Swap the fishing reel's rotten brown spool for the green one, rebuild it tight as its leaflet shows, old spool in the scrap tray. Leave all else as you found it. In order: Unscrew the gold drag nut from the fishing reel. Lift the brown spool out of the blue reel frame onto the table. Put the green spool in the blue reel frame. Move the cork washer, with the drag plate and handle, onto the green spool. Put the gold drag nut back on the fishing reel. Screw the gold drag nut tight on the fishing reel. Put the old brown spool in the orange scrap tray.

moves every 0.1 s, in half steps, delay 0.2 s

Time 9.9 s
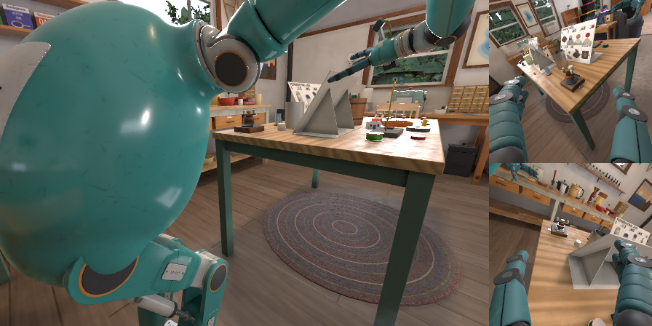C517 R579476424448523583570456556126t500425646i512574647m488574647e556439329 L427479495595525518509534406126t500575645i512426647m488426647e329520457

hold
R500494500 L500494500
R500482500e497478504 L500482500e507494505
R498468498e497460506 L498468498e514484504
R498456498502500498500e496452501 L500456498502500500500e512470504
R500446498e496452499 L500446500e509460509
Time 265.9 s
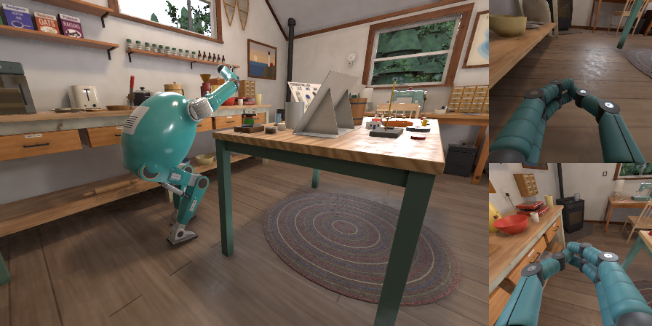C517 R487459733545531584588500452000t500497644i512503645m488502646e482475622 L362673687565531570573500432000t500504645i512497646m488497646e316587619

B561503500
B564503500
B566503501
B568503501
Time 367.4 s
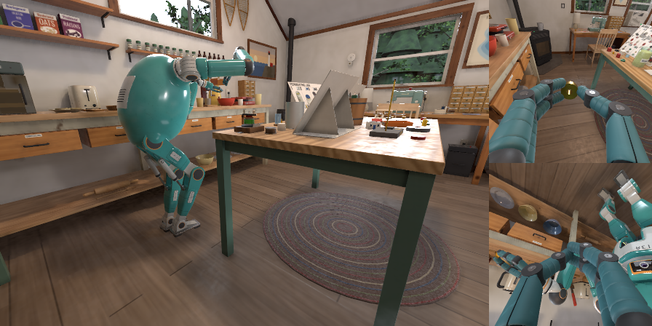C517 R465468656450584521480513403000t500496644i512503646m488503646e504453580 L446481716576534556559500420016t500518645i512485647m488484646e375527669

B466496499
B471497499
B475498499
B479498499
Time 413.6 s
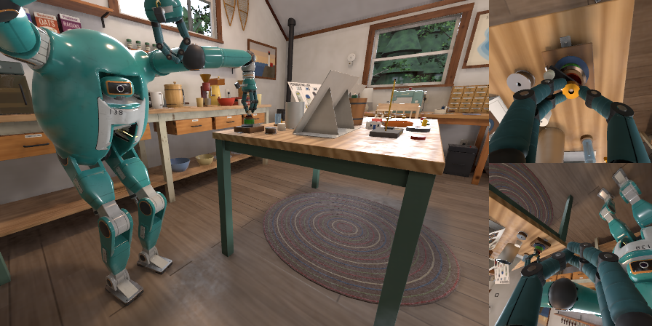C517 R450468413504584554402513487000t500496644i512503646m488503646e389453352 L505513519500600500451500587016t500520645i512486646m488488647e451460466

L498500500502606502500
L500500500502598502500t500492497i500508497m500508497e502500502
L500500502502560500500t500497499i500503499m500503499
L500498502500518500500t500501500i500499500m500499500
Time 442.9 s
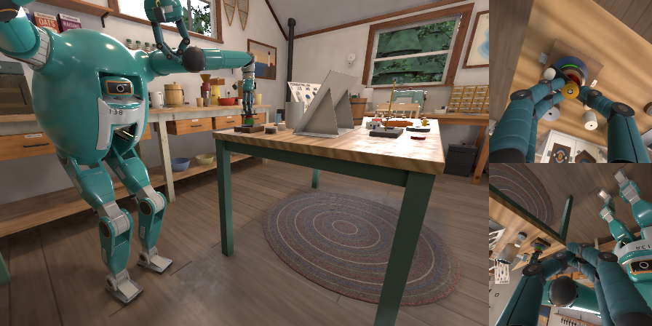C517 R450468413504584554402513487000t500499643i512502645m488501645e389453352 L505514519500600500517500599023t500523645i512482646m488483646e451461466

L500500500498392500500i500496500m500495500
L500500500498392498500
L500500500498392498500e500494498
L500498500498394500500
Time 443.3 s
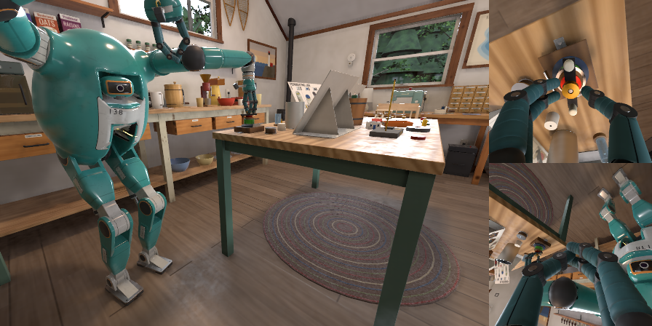C517 R450468413504584554402513487000t500499643i512502645m488501645e388453352 L505514519500600500448500586031t500525645i512476646m488476646e451460466

L500498500498394500500
L500500500498394500500e498494500
L500502500498392500500
L500500500500392498500
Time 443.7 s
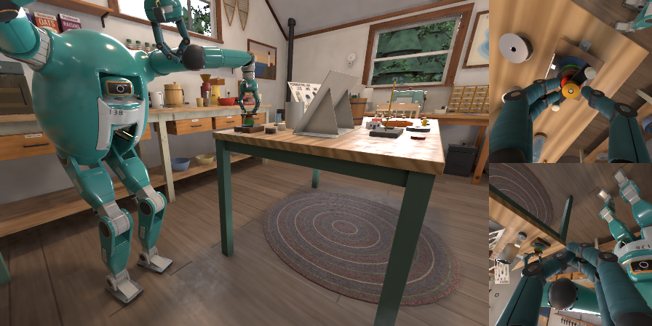C517 R450468413504584554402513487000t500499643i512502645m488501645e389453352 L505514519500600500402500521031t500525645i512476646m488476646e451460466

L500502502500394498500e498496498
L500500502498394498500
L500498500498394498500
L500500500498392500500e500494500
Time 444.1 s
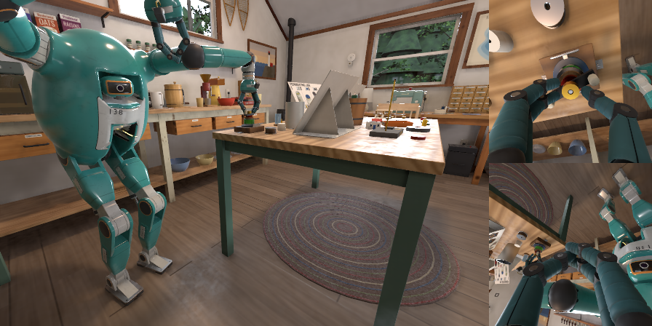C517 R450468413504584554402513487000t500501642i512501645m488499644e388453352 L505514519500600500418500443031t500525645i512476646m488477646e451459466

L500500500498392500500
L500500500498392498500
L500500500498392498500e498496498
L500500500498394498500
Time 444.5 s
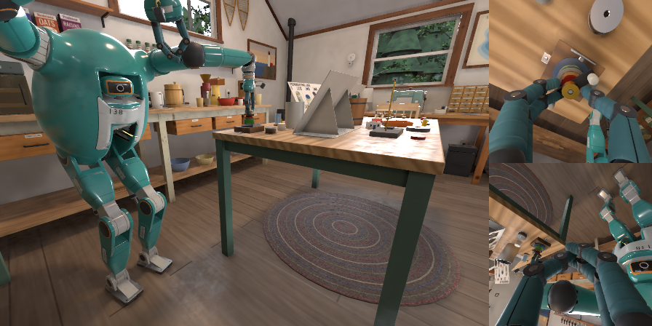C517 R450468413504584554402513487000t500501642i512501644m488499644e388453352 L505514519500600500485500401031t500525645i512476646m488477646e451458466

L500498500498392498500
L498500500498392500500e500496500
L500500500498402500500
L500498500500440500500
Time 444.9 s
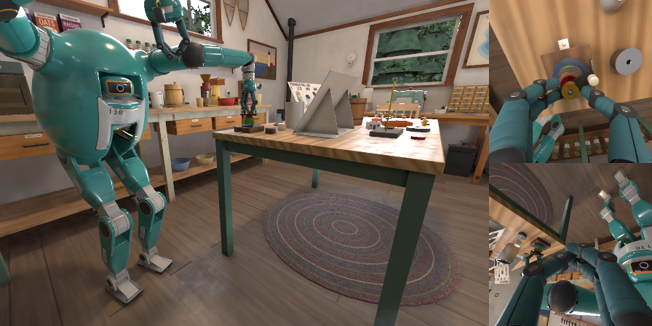C517 R450468413504584554402513487000t500501642i512501644m488499644e388453352 L505514519500600500562500422031t500525645i512476646m488477646e451458466

L500500500500478500500
hold
Lt500496500i500503500m500504500
hold
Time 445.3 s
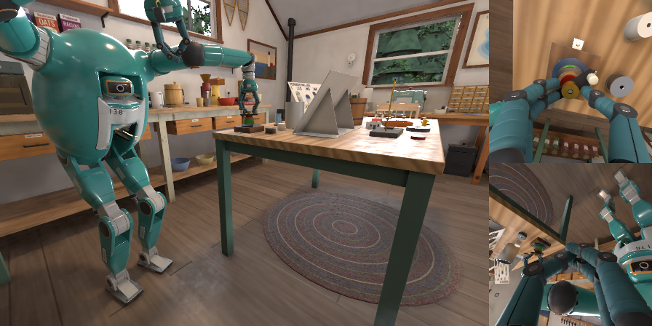C517 R450468413504584554402513487000t500501642i512501644m488499644e388453352 L505514519500600500587500450031t500525645i512476646m488476646e451457466

Lt500496500i500504500m500504500
Lt500496500i500504500m500504500
Lt500496500m500504500
Lt500499500i500503500m500504500
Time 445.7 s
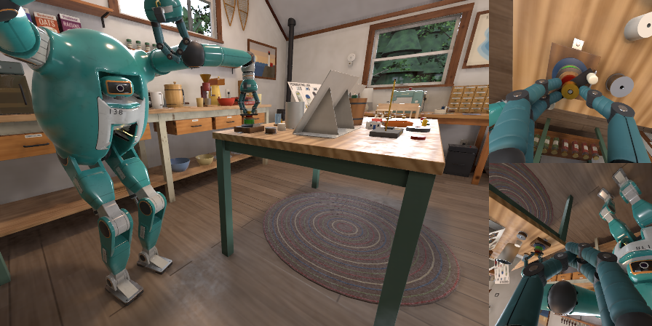C517 R450468413504584554402513487000t500501642i512501645m488499644e388453352 L505514519500600500587500450024t500521645i512479646m488480646e451457466

Lt500499500i500499501m500501500
Lt500495498i500502499m500503499
Lt500491497i500505499m500506498
Lt500489496i500507498m500507498
Ri500499500 Lt500489496i500506498m500508497
Lt500491497i500504499m500507498
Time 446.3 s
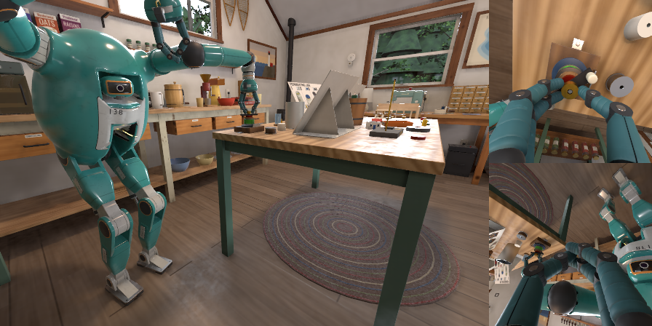C517 R450468413504584554402513487000t500501642i512501645m488499644e388453352 L505514519500600500587500450019t500519645i512483646m488482646e451457466

Rt500500501
Rm500501501
Rt500499501i500499500
Rt500497501i500501500m500502501
Rt500496502i500501501m500503501
Ri500501500 Lt500490497i500505499m500507498
Rt500497501i500500501m500502500 Lt500489496i500506498m500508497
Rt500497502i500501500m500502501 Lt500487496m500509497
Ri500500499
Rt500497502i500500499m500502501 Lt500488495
Ri500501500 L498500500500502500500
Ri500500501 L498500500500518500500
L498500500500542500500
L498500502502564500500t500491497i500505498m500505498e500498500
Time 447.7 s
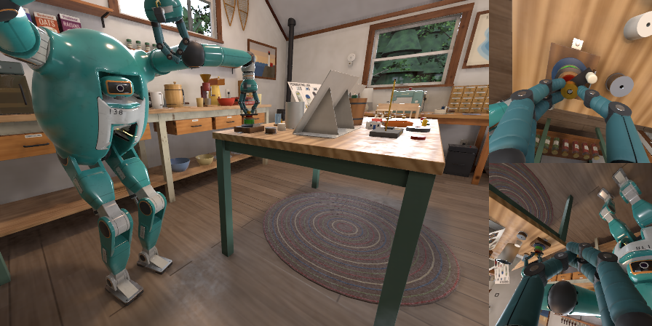C517 R450468413504584554402513487000t500501643i512502645m488500645e388453352 L505514519500600500586500448016t500517645i512485646m488484646e451457466

Rt500497501i500501500m500502501 L498500502502578502500t500492497
Rt500496502m500503501 L500500502502584502500m500504499
Rm500502501 L500500502502586500500
Rt500498501i500499499m500501500 L500500502502586500500t500490496m500505498e498498498
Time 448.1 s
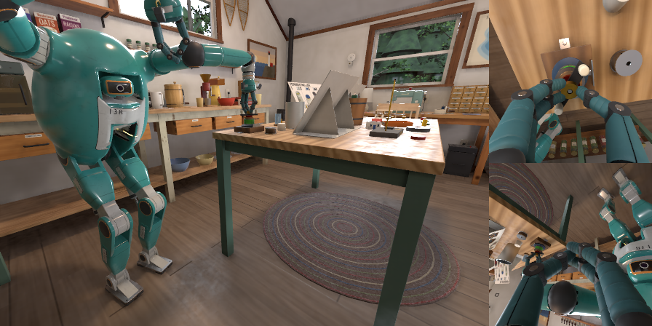C517 R450468413504584554402513487000t500499644i512503646m488501646e388453352 L505514519500600500550500413014t500517645i512485645m488486645e451457466

L500500502502586500500
L500500502500586500500
Rt500499501 L502500502502586502500t500488495i500507497m500508497
Rm500500499 L502500502502586500500t500487495i500508497m500509497
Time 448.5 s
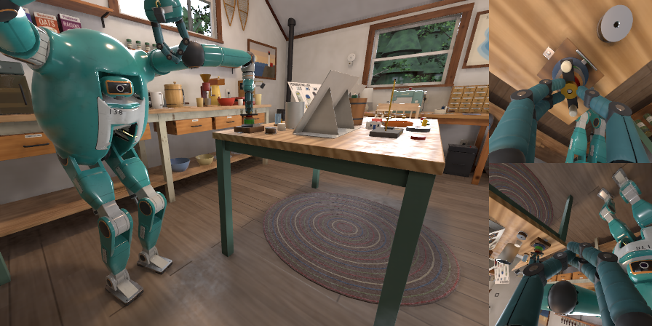C517 R450468413504584554402513487000t500499643i512503646m488501646e388453352 L504514519500600500488500401016t500517645i512485645m488485646e450457466

Rm500500499 L502500502502584500500t500486495
Rt500498501m500501500 L502500502502558500500i500509497e500496500
Ri500498499m500499500 L502500502500524500500
Rt500499500 Lm500507498
